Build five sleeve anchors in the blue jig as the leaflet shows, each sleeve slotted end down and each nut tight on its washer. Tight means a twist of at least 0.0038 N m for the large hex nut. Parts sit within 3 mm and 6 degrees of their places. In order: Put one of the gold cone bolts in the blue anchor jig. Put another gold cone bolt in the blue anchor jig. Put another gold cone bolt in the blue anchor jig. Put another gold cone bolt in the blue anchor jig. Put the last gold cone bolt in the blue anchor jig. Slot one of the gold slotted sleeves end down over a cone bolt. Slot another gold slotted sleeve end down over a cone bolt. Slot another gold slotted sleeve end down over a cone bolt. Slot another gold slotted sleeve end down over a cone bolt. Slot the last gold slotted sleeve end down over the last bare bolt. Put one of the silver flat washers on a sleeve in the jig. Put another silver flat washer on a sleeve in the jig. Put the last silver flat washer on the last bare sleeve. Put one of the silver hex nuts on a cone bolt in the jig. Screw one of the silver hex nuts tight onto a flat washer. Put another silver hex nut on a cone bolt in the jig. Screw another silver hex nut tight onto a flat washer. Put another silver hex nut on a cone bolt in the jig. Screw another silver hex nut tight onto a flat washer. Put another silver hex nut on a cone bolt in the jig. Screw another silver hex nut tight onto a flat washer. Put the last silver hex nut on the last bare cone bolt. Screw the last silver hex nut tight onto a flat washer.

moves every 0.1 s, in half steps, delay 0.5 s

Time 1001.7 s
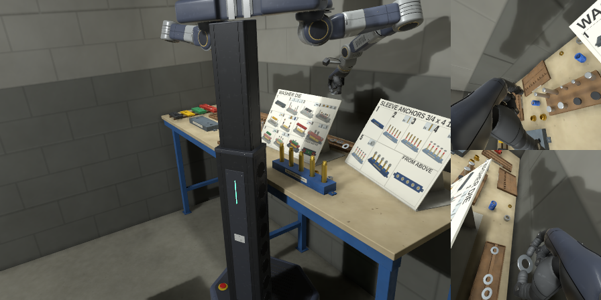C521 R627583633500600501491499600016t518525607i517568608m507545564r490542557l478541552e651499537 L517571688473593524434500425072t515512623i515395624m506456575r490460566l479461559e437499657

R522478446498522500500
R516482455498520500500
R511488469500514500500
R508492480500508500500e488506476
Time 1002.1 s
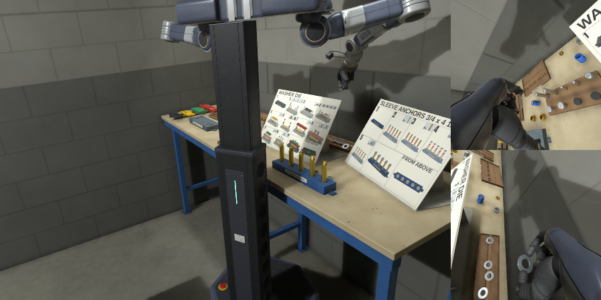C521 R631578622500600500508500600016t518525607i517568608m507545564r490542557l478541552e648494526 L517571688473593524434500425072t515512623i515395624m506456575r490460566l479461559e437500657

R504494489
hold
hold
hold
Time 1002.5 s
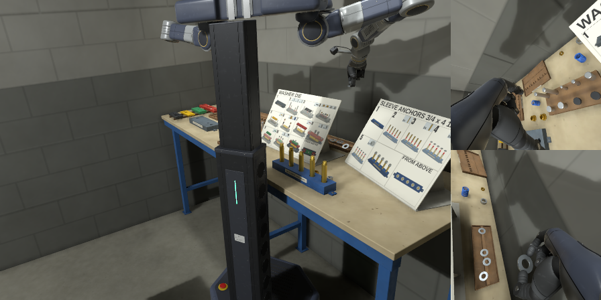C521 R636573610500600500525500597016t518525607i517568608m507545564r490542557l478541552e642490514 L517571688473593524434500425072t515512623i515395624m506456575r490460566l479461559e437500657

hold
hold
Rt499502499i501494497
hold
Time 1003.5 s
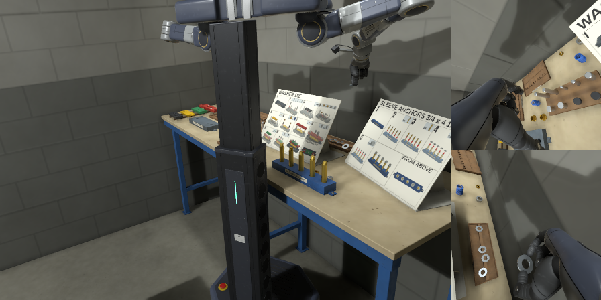C521 R637572608500600500529500596016t517525607i517567608m507545564r490542557l478541552e640490510 L517571688473593524434500425072t515512623i515395624m506456575r490460566l479461559e437500657

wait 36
Re503520495
Re503540487
Ri501495498e501548485
hold
hold
hold
hold
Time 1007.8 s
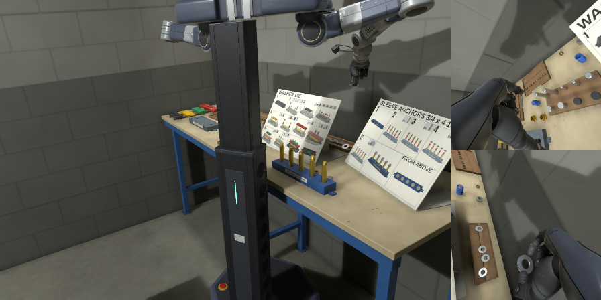C521 R637572608500600500528500596016t517525607i517567607m507545564r490542557l478541552e640494509 L517571688473593524434500425072t515512623i515395624m506456575r490460566l479461559e437499657

B500500499
B500500492
B501500482
B501500471
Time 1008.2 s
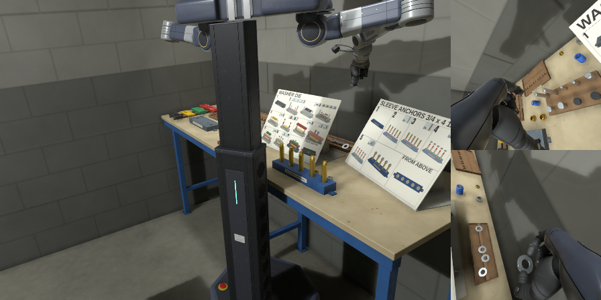C521 R638572607500600500529500596016t517525607i518567608m507545564r490542557l478541552e640498507 L517571688473593524434500425072t515512623i515395624m506456575r490460566l479461559e437500657

B502500460
B502500450
B502500442
B503500435
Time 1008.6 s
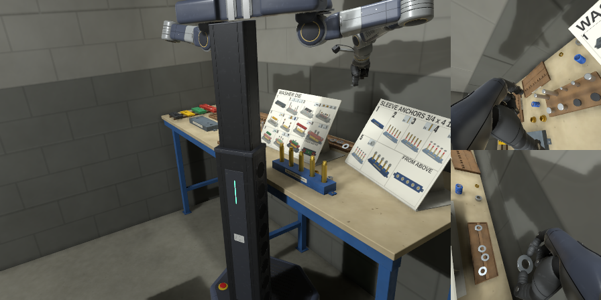C521 R638572606500600500530500595016t517525607i518567608m507545564r490542557l478541552e639498506 L519571688473593524432500426072t515512623i515395624m506456575r490460566l479461559e438500658

B503501430
B503501427
B503500425
B503500424
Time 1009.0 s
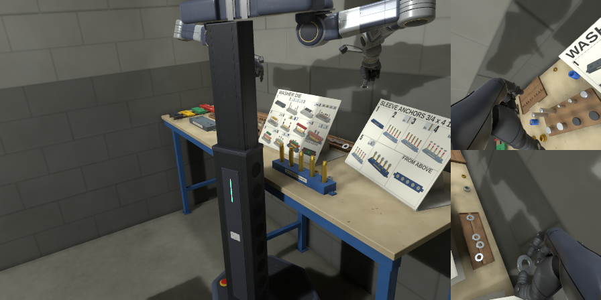C521 R644572590500600500543500590016t517525607i518567608m507545564r490542557l478541552e633497494 L537571688477593528423500436072t515512623i515395624m506456575r490460566l479461559e451500668

B503500425
B503500429
B503500434
B503500440
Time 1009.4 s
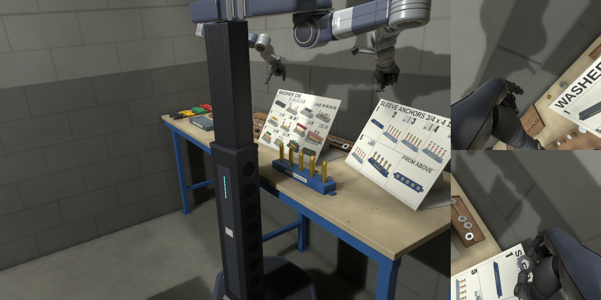C521 R649572564500600500561500579016t517525607i518567608m507545564r490542557l478541552e617497473 L566571683483593532411500454072t515512623i515395624m506456575r490460566l479461559e477500682

B502500448
B501500458
B501501468
B501501478
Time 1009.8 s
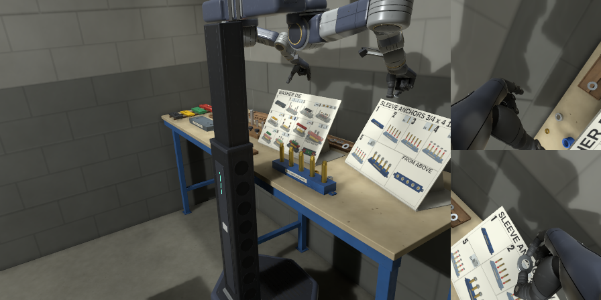C521 R647572533500600500579500561016t517525607i518567607m507545564r490542557l478541552e591498451 L597571669492593535402500478072t515512623i515395624m506456575r490460566l479461559e514500691

B501500489
hold
hold
hold
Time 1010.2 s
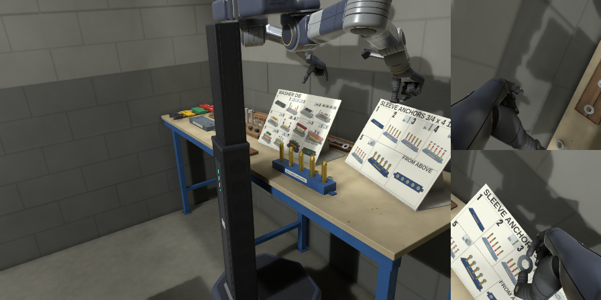C521 R644572518500600500586500551016t517525607i518567607m507545564r490542557l478541552e578498444 L610571659496593536400500490072t515512623i515395624m506456575r490460566l479461559e529500691

hold
hold
hold
Rt500503498i500496499
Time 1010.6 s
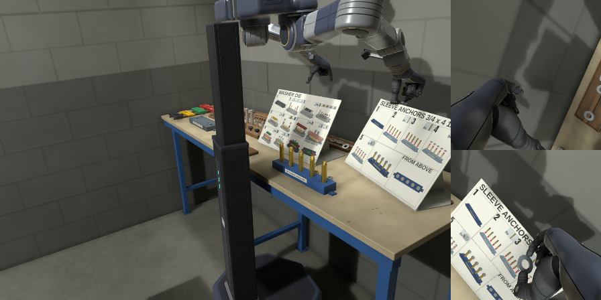C521 R642572515500600500588500548016t517525607i518567607m507545564r490542557l478541552e574498442 L613571657497593536400500493072t515512623i515395624m506456575r490460566l479461559e535500691

hold
hold
hold
hold
hold
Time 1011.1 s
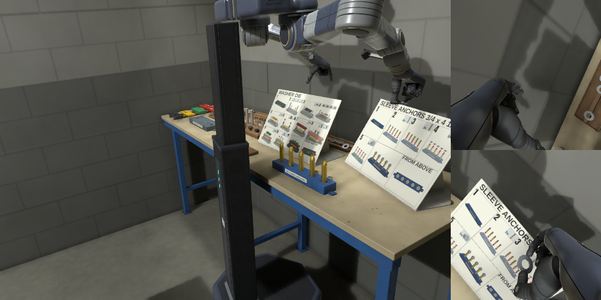C521 R642572515500600500588500548016t517525607i518567607m507545564r490542557l478541552e574498442 L613571657498593536400500493072t515512623i515395624m506456575r490460566l479461559e535500691

hold
L496502501500502502500
L491508504502504508500
L487514507501504514500e502500501
L483518508500508518500
L478520509499512523500e500498498
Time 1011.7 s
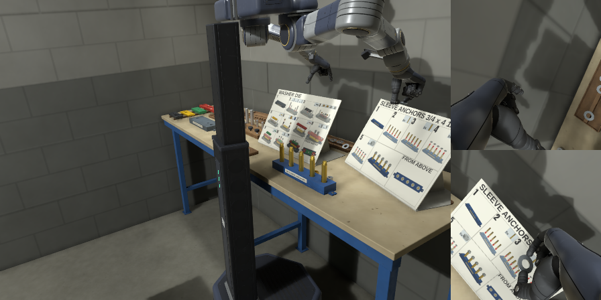C521 R642572515500600500588500548016t517525607i517568608m507545564r490542557l478541552e574497442 L613571657497593536400500493072t515512623i515395624m506456575r490460566l479461559e535500691

L474524510500514527500
L471526509497516530500e502498500
L471524507493520530500
L470524505491524531500
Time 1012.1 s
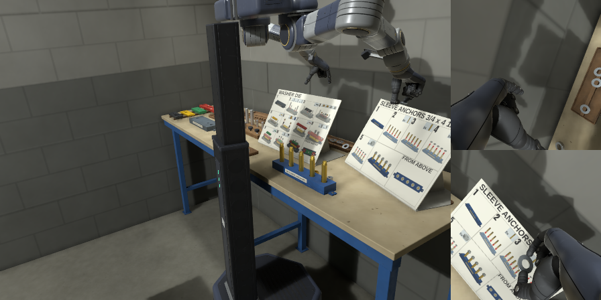C521 R642572515500600500588500548016t517525607i517568608m507545564r490542557l478541552e574497442 L611573658491593537400492496072t515512623i515395624m506456575r490460566l479461559e535499691

L470522503488526529500
L473518500484528526500
L479514497479528523500e502496500
L485510495476530520500e504492499
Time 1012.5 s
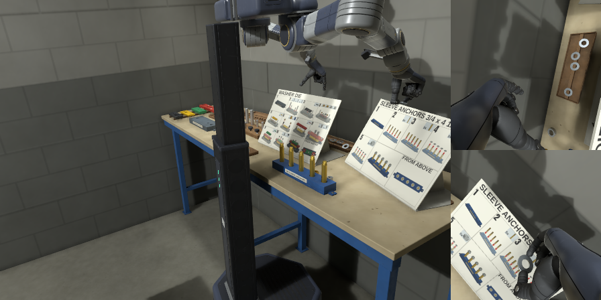C521 R642572515500600500588500548016t517525607i517568608m507545564r490542557l478541552e574498442 L605579660476590537405471509072t515512623i515395624m506456575r490460566l479461559e535498691

L490504494474530512500e504492499
L498500492473530506500e500494500
L505496495471528501500e501494498
L513492495472526494500e501494498
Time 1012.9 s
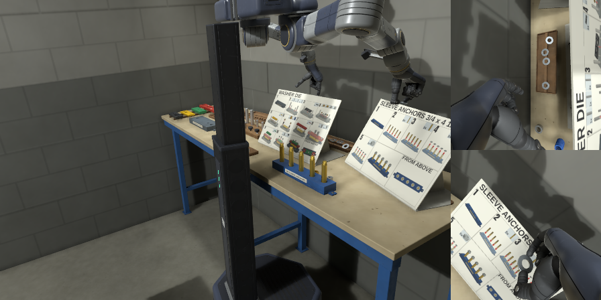C521 R642572515500600500588500548016t517525607i517568608m507545564r490542557l478541552e574498442 L599584660464587534417454531072t515512623i515395624m506456575r490460566l479461559e535497691

L520488497473524490500e502494500
L525488500476522485500e502496500
L527486502479518480500e502496500
L528484504481516480500e500496500
